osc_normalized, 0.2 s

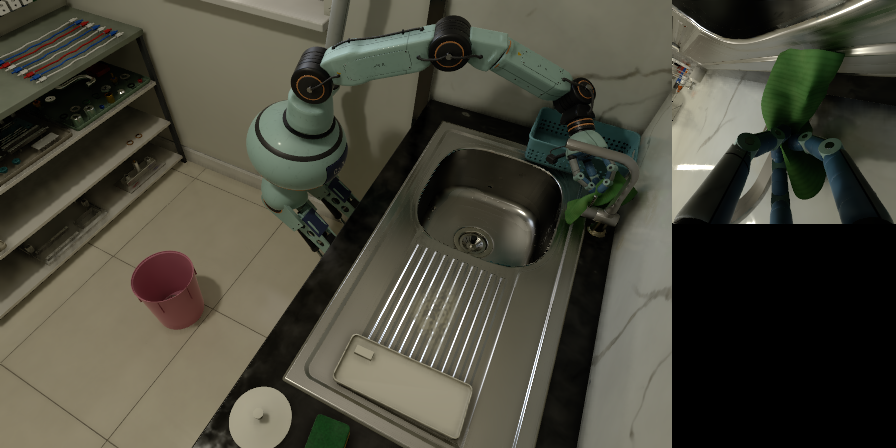R 744 -3 936, 50 -73 -47, 83 56 0, 7, tips 0 1 146, -5 15 142, -18 3 142. Base. Camera 543 -959 1714, -31 56 -77, 88 47 -1

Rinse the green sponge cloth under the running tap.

[0.002, -0.039, -0.001, 0.000, 0.000, 0.000, 0.78, 0.000, 0.000, 0.000, 0.000, 0.000, 0.000, 0.000, 0.000, 0.000, 0.000, 0.000, 0.000]
